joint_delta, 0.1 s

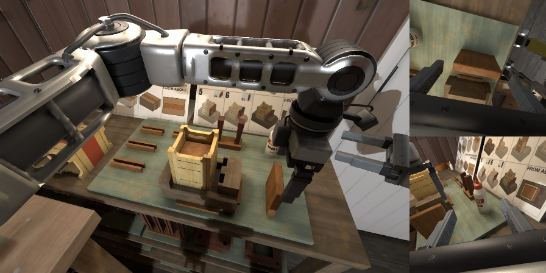R joints 13 40 4 101 108 -70 121, 474 -223 145, 41 89 -20, 91 -42 0, 75. L joints 98 -1 -91 87 98 -90 -2, 376 -86 133, 0 1 -100, -100 0 0, 110. Torso joints 428. Base. Head 14 42. Camera 121 20 428, 72 18 -67, 24 -97 0

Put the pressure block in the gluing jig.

L485503490507485515507500 B500500500
